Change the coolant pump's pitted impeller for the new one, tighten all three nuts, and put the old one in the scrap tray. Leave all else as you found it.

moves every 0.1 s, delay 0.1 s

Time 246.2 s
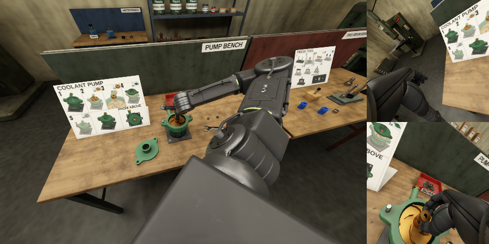C547 R493614365484599501508500600019t511523604i521554605m505554605r491536547l482535543e569545338 L381572280500600500582500442081t513510603i518411604m503410605r489410602l476412586e390535191 E444548

R500500498500508500500
R501500498500508500500
R501499498500508500500
R502499499500508500500e494500504 Le500500500
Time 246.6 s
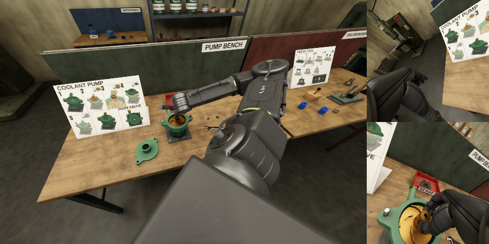C547 R493614365484599503518500598020t513522605i519554605m505554605r491536547l482535543e568547339 L381572280500600500582500442081t513510603i518411604m503410605r489410602l476412586e390535191 E444548

R502499499500508500500e491492505 Le500500501
R500499499500507501500e487488506
R499499498500505501500t501516495i499491497m500497498e490489505
Rt500510497i500494498m500498499e493491503
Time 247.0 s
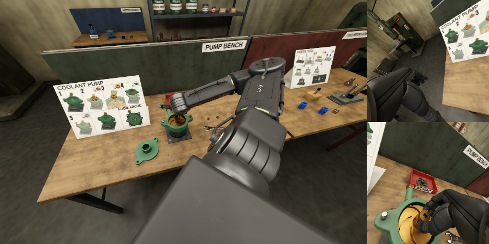C547 R493614365484599505526500596019t514522605i519554605m505553605r491536547l482535543e566545340 L381572280500600500582500442081t513510603i518411604m503410605r489410602l476412586e390535191 E444548

Rt501501500i500499500m500499500e495493502
R500499499500499500500t501499500i500501500m500500501
R500499499500498500500t501498500m500501500e496490501
R500500499500490499500t501498500i499502500m500502500e495476499
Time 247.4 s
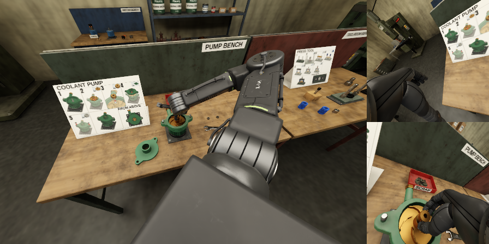C547 R493614365483598505528500596022t514520605i519555606m505554605r491536547l482535543e563541341 L381571280500600500582500442081t513510603i518411604m503410605r489410602l476412586e390535191 E444548

R499499500500470497500t501498500i499503500m500502499
R499499500500451494500t500494500i500507500m500509500r500500501l500499502
R500498500501439493500t499494500i501507500m500509500r500499503l500499503e494442482
R500497499502435493500t499496500m500507500r501497504l501498503
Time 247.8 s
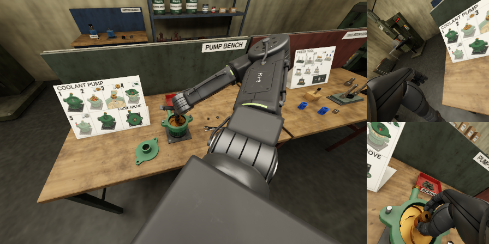C547 R492614365486599500501500600028t514518605i519559605m505558605r491536547l482535543e562530339 L381572280500600500582500442081t513510603i518411604m503410605r489410602l476412586e390535191 E444548

R500497499503433493500t499499500r500499505l501499504
R500498498505433494500l500500503
R500499498506433495500t499500500r500500503l500500503
R500499497506433497500r500500502
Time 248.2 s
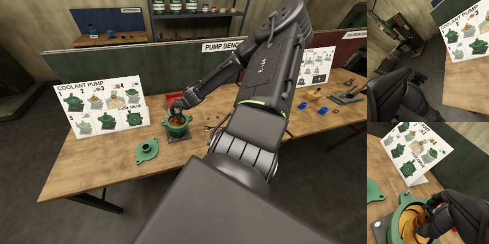C547 R491614365496600497431500572038t513514605i520564606m505565605r491534552l482533548e559516335 L381572280500600500582500442081t513510603i518411604m503410605r489410602l476412586e390535191 E444548

R500499497507432498500r500500502
R501499496507432499500l500500501e488509510
R502499497507432500500r500500501
R504500497507433501500
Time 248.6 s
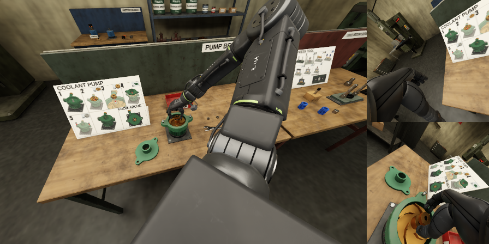C547 R491614364499600504400499492038t513514605i520564606m505565605r491534555l482533550e553515337 L381572280500600500582500442081t513510603i518411604m503410605r489410602l476412586e390535191 E444548

R504500498507433503500
R504500498506433504500
R504500499505433505500
R504499499503442505500
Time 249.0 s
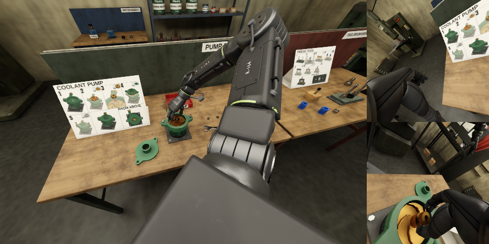C547 R491614363490599509436500424038t513514605i520564606m505565605r492534555l482533550e549523342 L381571280500600500582500442081t513510603i518411604m503410605r489410602l476412586e390535191 E444548

R503499500501463504500
Rt500505500i500495500m500496500
R501498498500496501500m500495500
R501498498501501500500t500505500i500494500
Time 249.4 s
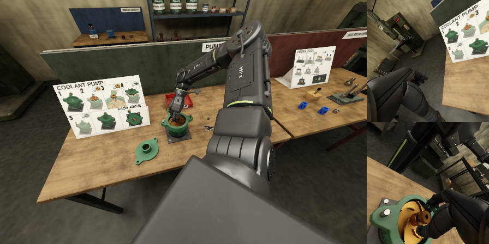C547 R492614363483599504472500404037t513514605i520563606m505564605r492534555l482533550e547527344 L381571280500600500582500442081t513510603i518411604m503410605r489410602l476412586e391535191 E444548

R500498498501503500500t500505500i500494500m500495500
R500499498t500505500i500494500m500495500
Rt500500499i500494500m500495500
Ri500494500m500495500
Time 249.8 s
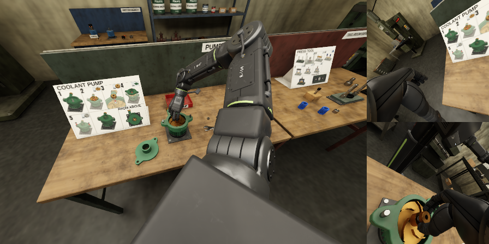C547 R492614363483598505471500404025t513519605i520556606m505558605r492534555l482533550e547527344 L381571280500600500582500442081t513510603i518411604m503410605r489410602l476412586e390535191 E444548

Ri500499499m500495500
Ri500500499m500495500
Rm500495500
R501499499500502500500t500505500i500496499m500499499
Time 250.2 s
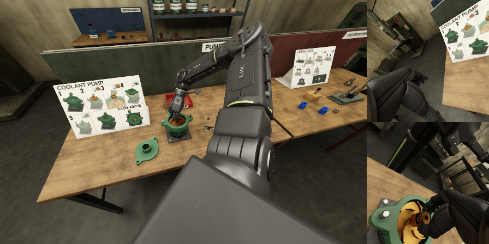C547 R492614363483598505470500405023t513518604i520553605m505553606r492534555l482533550e547527344 L381571280500600500582500442081t513510603i518411604m503410605r489410602l476412586e390535191 E444548

R500499499499518498500t501511499i499493499m500496498r500500498l501500498
R499499499498538496500t501513497i499492498m499495496e511487492
R499499499497555495500t501510498i499494499m499495498r500500497
R499499500495563495500t501511497i499493498l501500498
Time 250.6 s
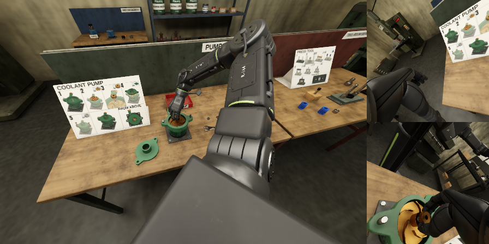C547 R492614363486599507454500411020t512520604i520552605m505552605r492534554l482533549e549525343 L381571280500600500582500442081t513510603i518411604m503410605r489410602l476412586e391535191 E444548

R499499500494566496500t502512497m500494498r500500498
R500499501493567497500t503514496i498492497r500500498l500500498
R500499501493566498500t503514497r500500498l500500498
R501498501493566500500r500500498
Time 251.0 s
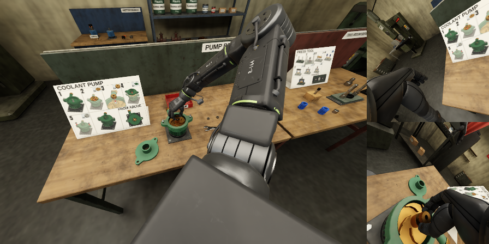C547 R491614364498600506406500467019t512520604i520552605m505552605r492534551l483533547e553518338 L381572280500600500582500442081t513510603i518411604m503410605r489410602l476412586e390535191 E444548

R502498500493566501500r500500498l500500498
R502499500493566502500
R503499500494566504500
R503499499495566505500r500501499l500501499
